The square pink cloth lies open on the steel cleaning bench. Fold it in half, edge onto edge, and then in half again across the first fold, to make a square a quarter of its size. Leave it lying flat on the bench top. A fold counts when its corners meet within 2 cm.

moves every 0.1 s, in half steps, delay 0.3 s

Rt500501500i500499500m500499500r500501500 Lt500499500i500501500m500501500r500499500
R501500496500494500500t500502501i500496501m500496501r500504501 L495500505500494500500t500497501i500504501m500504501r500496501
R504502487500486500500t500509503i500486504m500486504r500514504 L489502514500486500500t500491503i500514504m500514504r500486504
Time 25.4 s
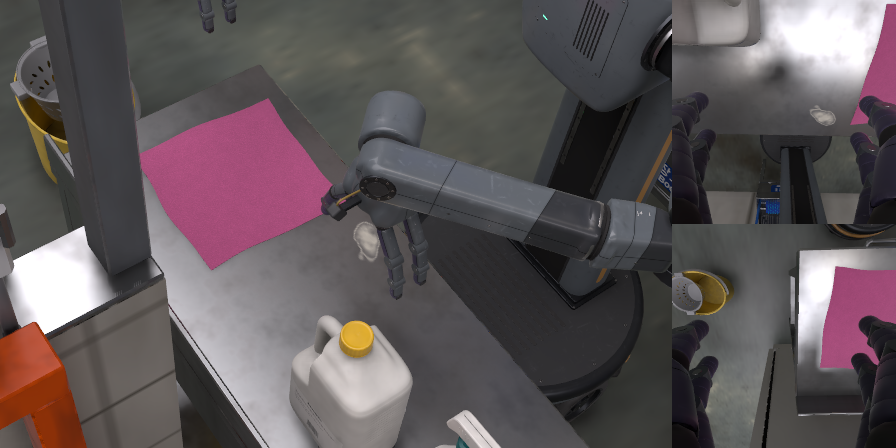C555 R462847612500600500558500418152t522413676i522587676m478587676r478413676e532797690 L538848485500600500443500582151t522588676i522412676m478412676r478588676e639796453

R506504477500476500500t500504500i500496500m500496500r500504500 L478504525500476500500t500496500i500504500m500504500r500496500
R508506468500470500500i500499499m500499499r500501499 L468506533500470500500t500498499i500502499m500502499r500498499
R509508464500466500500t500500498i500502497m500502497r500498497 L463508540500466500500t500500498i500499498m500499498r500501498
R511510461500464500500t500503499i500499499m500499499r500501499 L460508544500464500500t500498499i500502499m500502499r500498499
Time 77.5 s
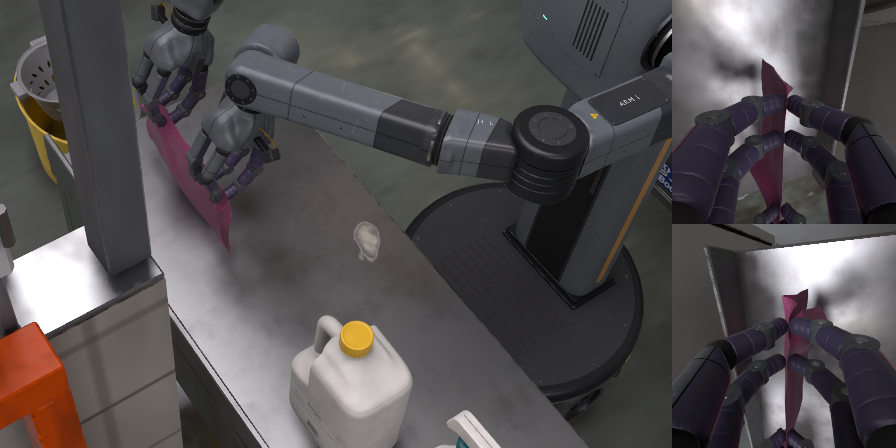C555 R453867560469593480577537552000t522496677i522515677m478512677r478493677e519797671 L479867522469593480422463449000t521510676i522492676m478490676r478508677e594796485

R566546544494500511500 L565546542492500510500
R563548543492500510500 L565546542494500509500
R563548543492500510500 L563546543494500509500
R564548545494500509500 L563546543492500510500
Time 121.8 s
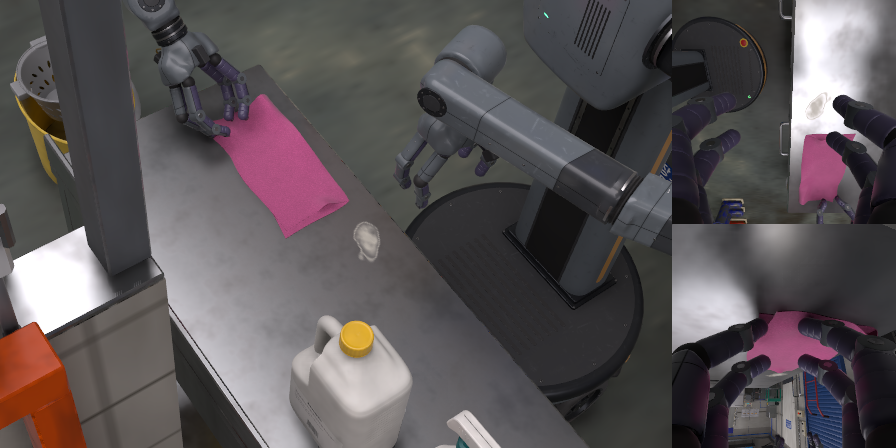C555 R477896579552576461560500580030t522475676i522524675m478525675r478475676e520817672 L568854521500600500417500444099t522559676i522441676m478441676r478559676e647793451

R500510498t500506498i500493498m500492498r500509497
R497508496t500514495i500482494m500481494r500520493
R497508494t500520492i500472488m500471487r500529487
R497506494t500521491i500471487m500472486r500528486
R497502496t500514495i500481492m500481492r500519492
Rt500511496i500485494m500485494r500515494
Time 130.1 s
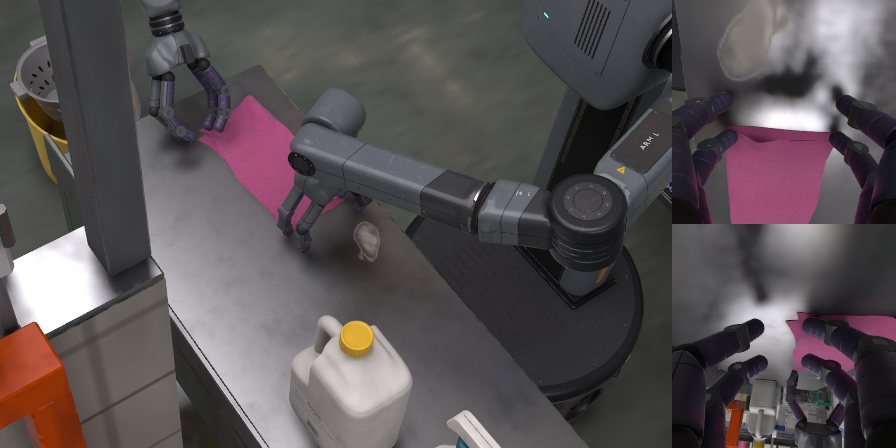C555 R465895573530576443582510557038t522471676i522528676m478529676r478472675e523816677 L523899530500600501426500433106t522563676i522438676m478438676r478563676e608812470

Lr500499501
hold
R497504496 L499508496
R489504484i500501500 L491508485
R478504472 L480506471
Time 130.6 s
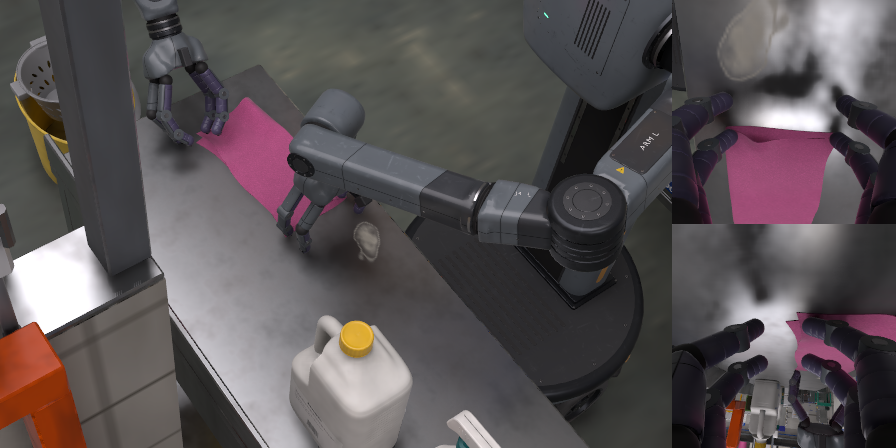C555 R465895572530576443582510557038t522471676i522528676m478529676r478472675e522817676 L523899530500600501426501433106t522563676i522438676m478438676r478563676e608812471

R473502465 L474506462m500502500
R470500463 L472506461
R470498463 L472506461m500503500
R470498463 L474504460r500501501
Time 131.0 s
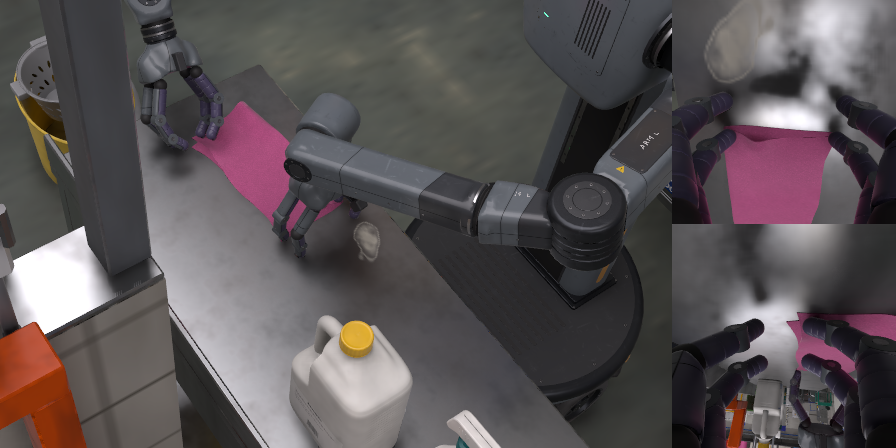C555 R461895567531576443582510557039t522471676i522529676m478529676r478472675e520818670 L519899525500600501425500433106t522563676i522438676m478436676r478562676e608812471

R472500463 L474504458r500501500
R477502468i500499500 L474504462r500501500
R497502496 L483504477r500501500
R520504529 Lm500502500
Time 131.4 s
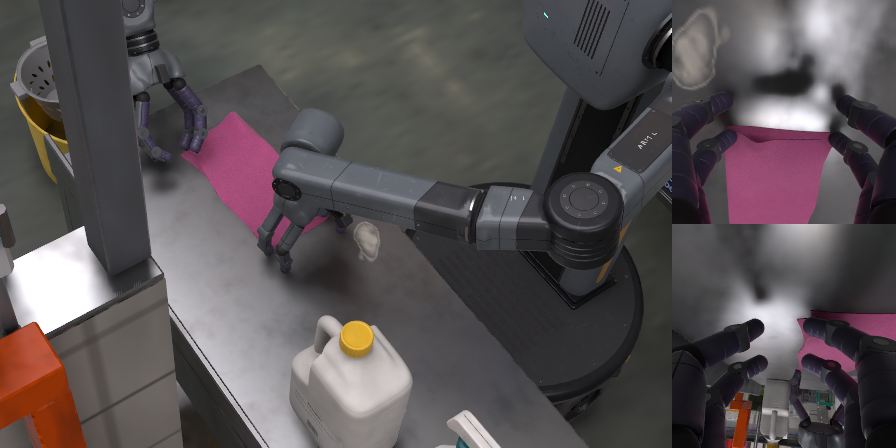C555 R454895559531576442581510557039t522471676i522529676m478529676r478472675e516820660 L513899517500600500425500433106t522563676i522438676m478437676r478562676e607812472

R533504546
R538504550 Lr500502500
R540506547i500502501 Lr500501500
R543508543i500503501
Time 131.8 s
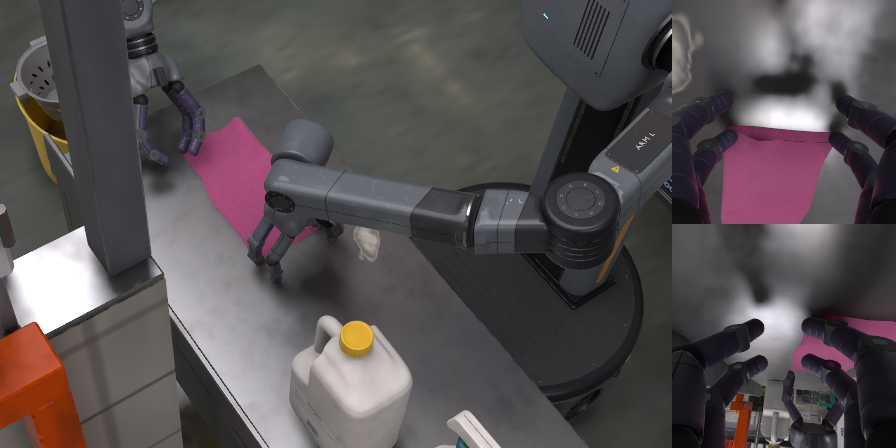C555 R457896563530576442582511557037t522471676i522527675m478529676r478472675e518820665 L511899514500600500425500433106t522563676i522438676m478438676r478563676e606813472

R548510540
R550512539i500507502
R550512539i500509503 Lm500500501
R554514538i500511503 L500504498r500499500
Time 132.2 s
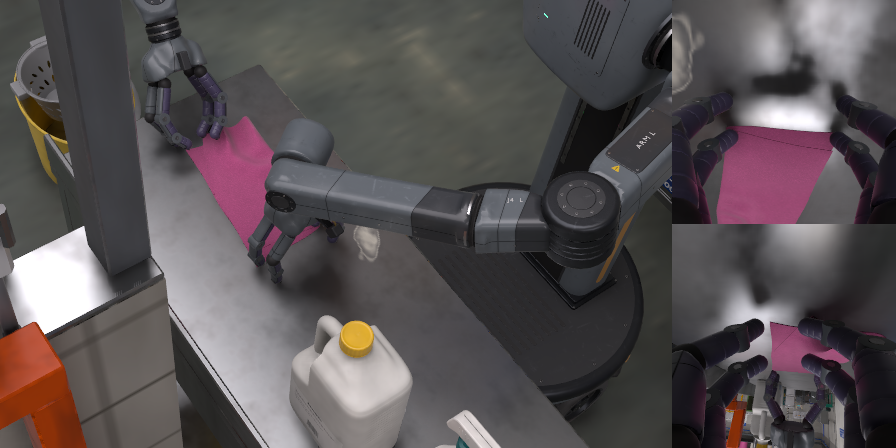C555 R467896572529576442582511556033t522471676i522523674m478529676r478472675e524817678 L511899514500600500425500433106t522563676i522438676m478438676r478563676e606813472

R556514536i500513504
R557514534i500515505
R555512530i500517505
R550512527i500519505
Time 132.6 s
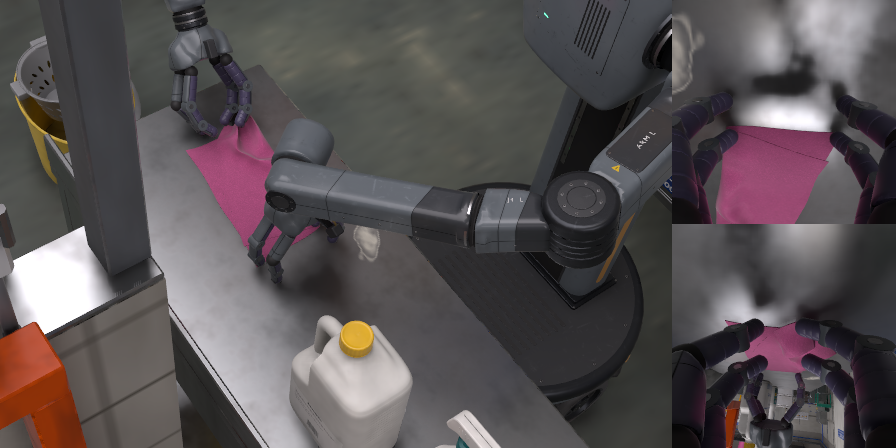C555 R478896580529576442582512556031t522471676i522521673m478529676r478472675e531813689 L511899514500600501425500433106t522563676i522438676m478438676r478563676e606813472

R541512521i500520505
R529512515i500521505 L500506500r500499500
Ri500521505
R507514503i500521505 Lm500499500
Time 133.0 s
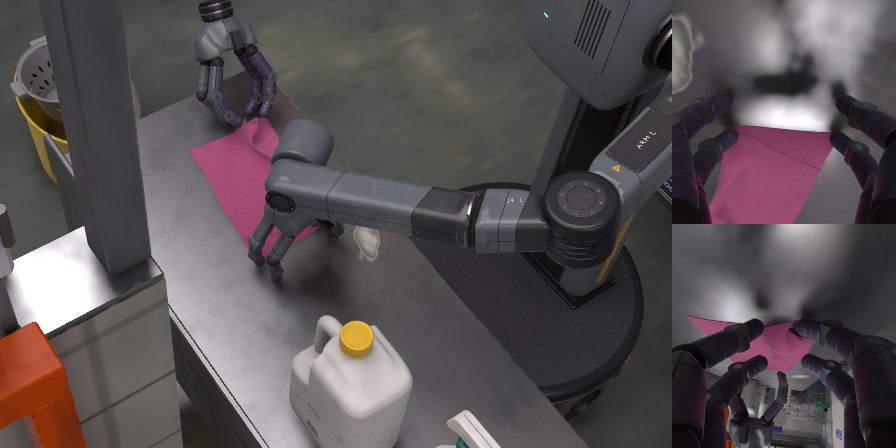C555 R488896585529576442582512556033t522471676i522523674m478529676r478472675e537810696 L511899514500600501426500433106t522563676i522438676m478438676r478563676e606813472

Ri500521505
Ri500522505
R506512501i500524505m500501500r500499501 L500504500t500497500i500503500m500502500r500497500
R506504499506500501500t500499500i500524504 L500498500498502500500t500495500i500506500m500506500r500493500
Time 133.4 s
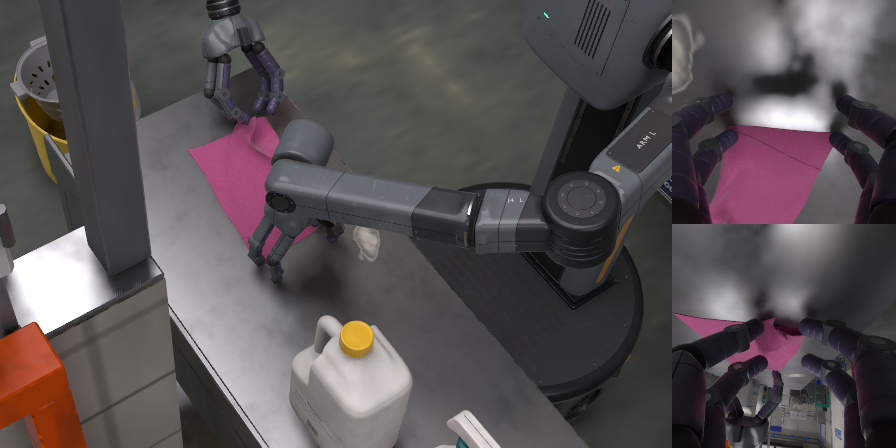C555 R489896586529576442582511557035t522471676i522525675m478529676r478472675e538809697 L511899514500600501426500433106t522563676i522438676m478438676r478563676e606813472

R503492495513502504500i500524503m500502500r500498500 L500490500498504500500t500497500i500502500m500503500r500497500
R498476490518504507500m500501500 L498478498498506500500t500497500i500503500m500504500r500496500
R493460485518504509500t500499500i500507500m500501500 L496468499500508500500t500498500i500505500m500505500r500495500
R486456478520504508500i500487498 L496466499500508500500t500498500
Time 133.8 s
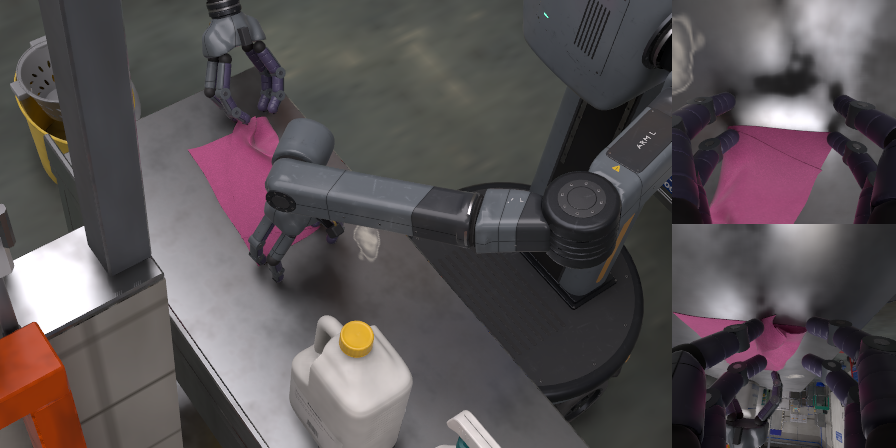C555 R489895586528579446582509557052t522470676i522542679m478530676r478470676e538809697 L511899514500600500425500434098t522559676i522441676m478441676r478558676e606812472

R481464473520504508500i500502497m500499499r500501500 L495468495500506500500t500497500i500505500m500505500r500495500
R475474466520504510500t500505499i500496497m500492498r500508498 L491470494500506500500t500497500i500505500m500505500r500496500
R472482461522504510500t500498500i500490499m500502500r500498500 L488470492500506500500t500493500i500505500m500505500r500495500
R472490461522504508500 L486472492500508500500t500496500i500505500m500505500r500495500
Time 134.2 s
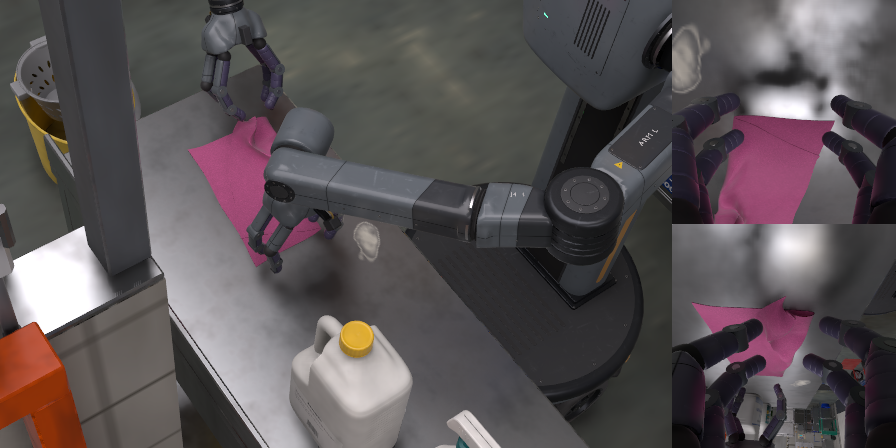C555 R487888583522587456583507555054t522470676i522543678m478530676r478469676e536808695 L510892514499600500421499438092t522557676i522446676m478446676r478554676e606810472

R472496461520504508500m500506501 L484474491500508500500t500495500i500505500m500505500r500495500
R472500459520504510500 L482480489500508498500t500495500i500505500m500505500r500495500
R472502459522504510500t500499500i500499500m500502500r500498500 L477486486498506500500t500495500i500505500m500505500r500495500
R472506461522504510500 L475498485498506500500t500495500i500505500m500505500r500495500
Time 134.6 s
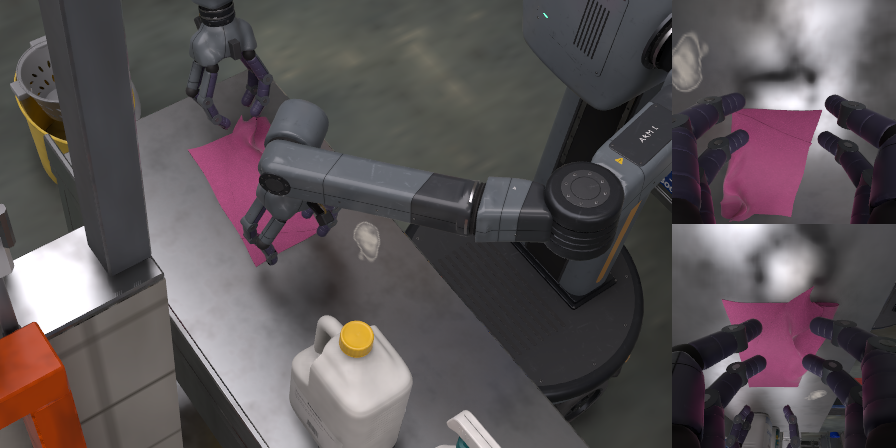C555 R480885574514595471585503553047t522468675i522534676m478531676r478469676e526811683 L507885512499600500418500443079t522551676i522452676m478452676r478548676e605807473

R474510460520504510500t500498500i500501500m500502500r500498500 L477508484500508500500t500495500i500505500m500505500r500495500
R477508466520504510500m500501500e471496434 L479512488500508500500t500495500i500505500m500505500r500495500
R483508473520504510500i500502500m500501500e476490441 L484510489498506500500t500495500i500505500m500505500r500495500
R486504480516504509500m500501500 L488508492498506500500t500495500i500505500m500505500r500495500
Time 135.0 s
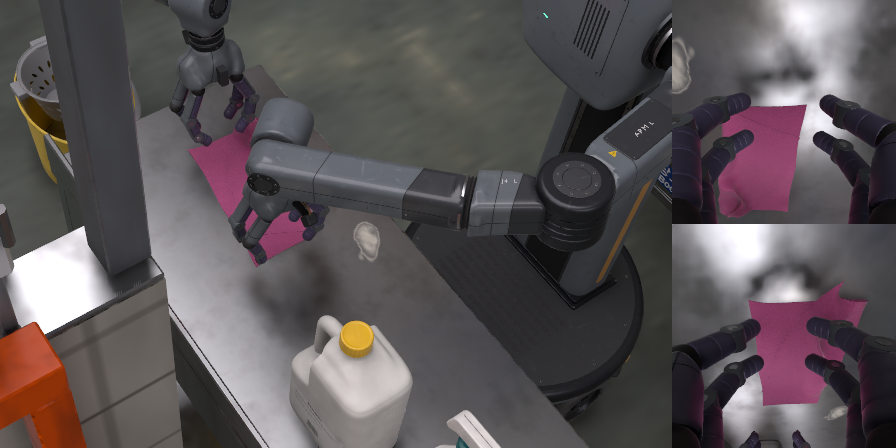C555 R473886566507599486586500551047t522467676i522533676m478533676r478467676e518812668 L502884509500600500415500448067t522544676i522458676m478458676r478542676e602807476

R491504487513502506500 L493506497500504502500t500495500i500505500m500505500r500495500
R497502494507502505500 L498504498500502502500t500498500m500503500r500497500
Lt500493499i500510498m500510498r500490498
Lt500498500i500501500m500501500r500499500
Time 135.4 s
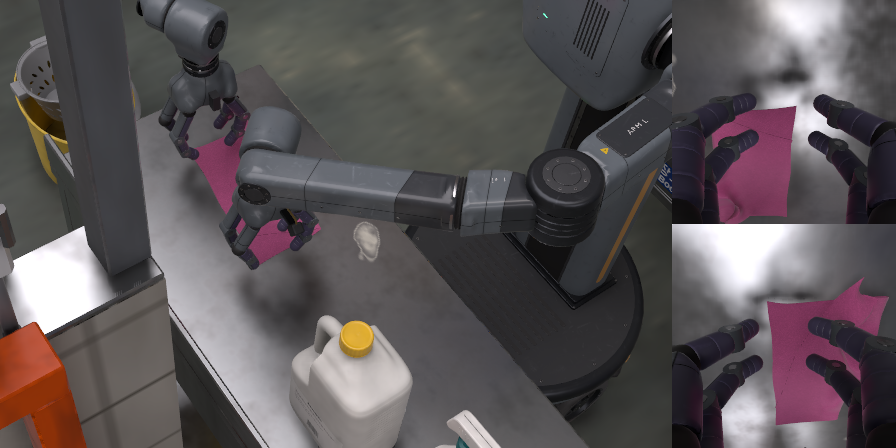C555 R469887562502600499588499548050t522466676i522535676m478534676r478466676e514811657 L499886507500600499413500452055t522538676i522463676m478463676r478536676e600808478

hold
R500502500i500498500m500499500r500501500 L500502500t500500501i500497501m500497501r500503501
R500518498i500499500r500501500 L498518502i500499500
R497534496i500499500 L497538507t500499500
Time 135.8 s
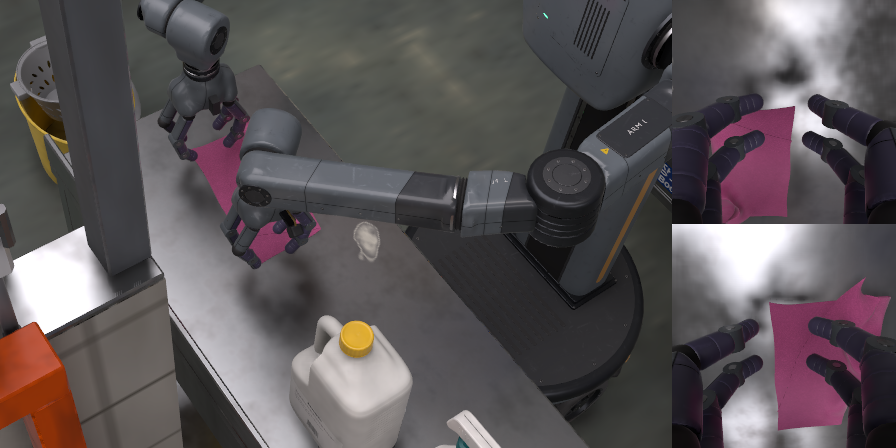C555 R469888562500600500588500548050t522466676i522535676m478534676r478466676e514811657 L499886507500600499412499452047t522534676i522467676m478467676r478533676e600808478

R497542496t500504500i500494499m500494499r500505499 L498546509
R497540494t500502500i500499500m500499500r500501500 L498544509
R497532496t500502500i500495499m500495499r500504499 L497534507502502500500
R500520498t500499500i500502500m500502500r500498500 L501522504
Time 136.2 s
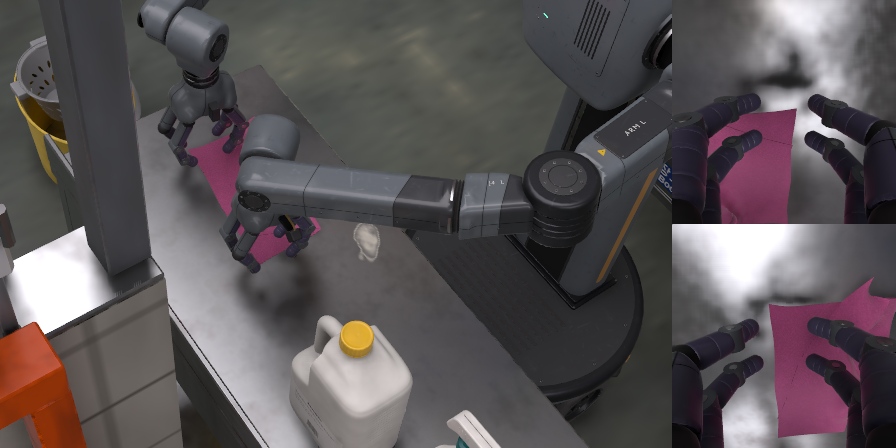C555 R469894561501600500588499548047t522467676i522533676m478533676r478467676e513813656 L498893508500600499412500452047t522533676i522466676m478466676r478534676e599811479

R500508500 L500510500
Rr500498501
hold
hold
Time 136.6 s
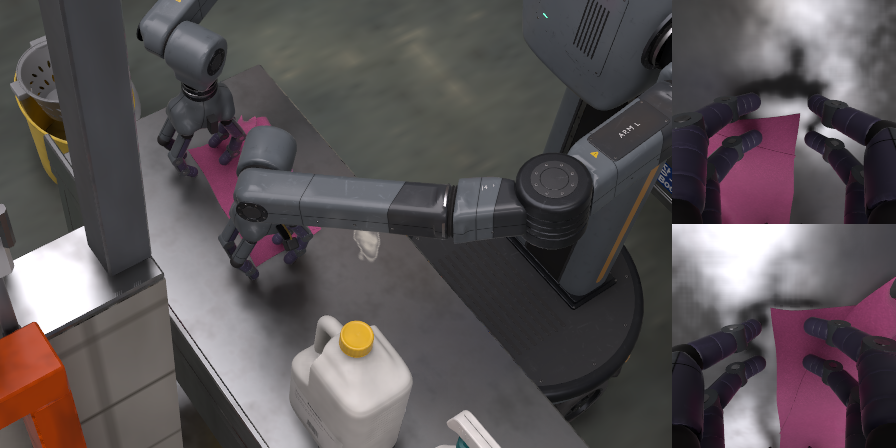C555 R469899560501600500588499548045t522468676i522531676m478532675r478468675e513815655 L498899509500600500412500453047t522533676i522466676m478466676r478534676e598814481

R500502500 L500500500
R500504500 L500502500
R500504500 L500504500
R500504500 L502504500
R502504500 L502504500
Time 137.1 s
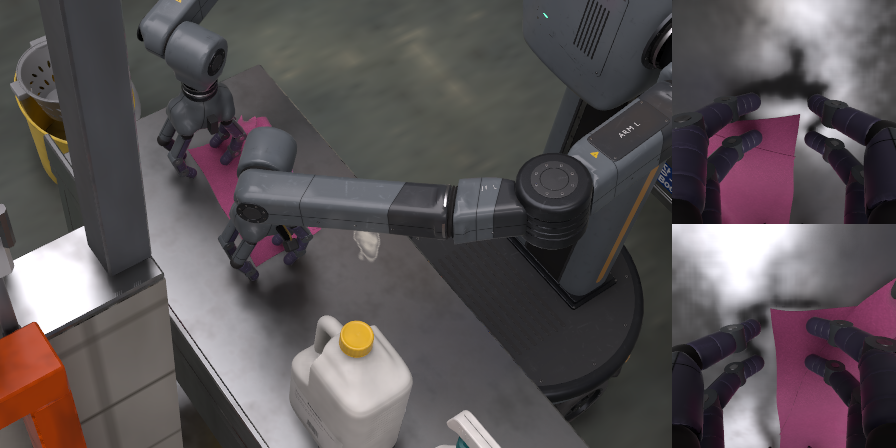C555 R468899561500600500588500548046t522467676i522532676m478533675r478467676e513815655 L498899509500600500412500453047t522533676i522466676m478466676r478534676e598814481

R502504500 L500504500
L500504500
R500506500
Ri500501501
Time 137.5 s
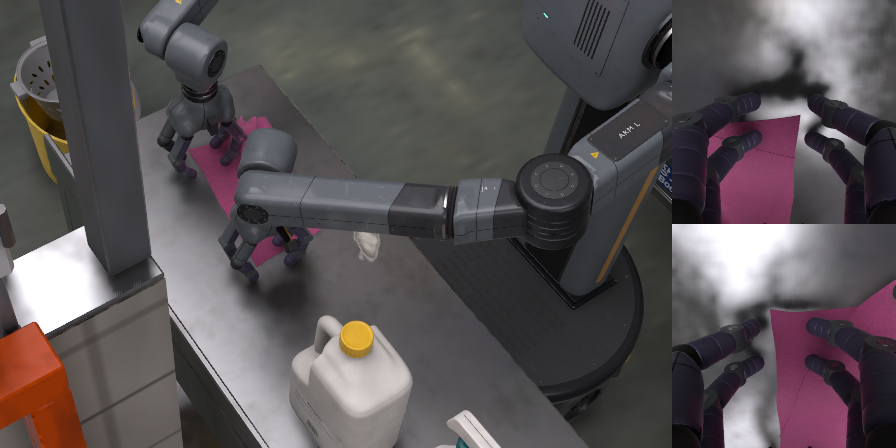C555 R469900561500600500588500548046t522467676i522532675m478533675r478467676e513815654 L498899509500600500412500453047t522533676i522466676m478466676r478533676e598814481

L500506500
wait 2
Rt500504501i500496501m500496501r500505500 Lt500495500i500505500m500505500r500495500
Rt500504500
Rt500505500i500496500m500495500r500505500 Lt500495500i500505500m500505500
Rt500505500i500495500m500494500r500505500 Lt500495500i500505500m500505500r500495500
Rt500505500m500494500r500505500 Lt500495500i500505500m500505500r500495500
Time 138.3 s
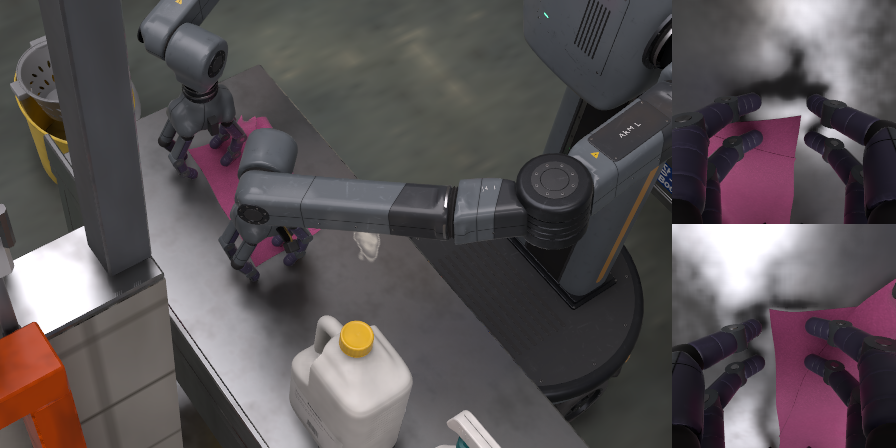C555 R469900561501600500588499548040t522470676i522530676m478530676r478471676e513815654 L498899509500600500412500452041t522529676i522469676m478469676r478531676e598814481

Rt500505500i500496501m500495500r500505500 Lt500495500i500505500m500505500
Rt500505500i500496501m500494500r500505500 Lt500495500i500505500m500504500r500495500
Rt500505500i500496501m500494500r500505500 Lt500495500i500505500m500504500r500495500
Rt500505500i500496500m500494500r500505500 Lt500495500i500505500m500504500
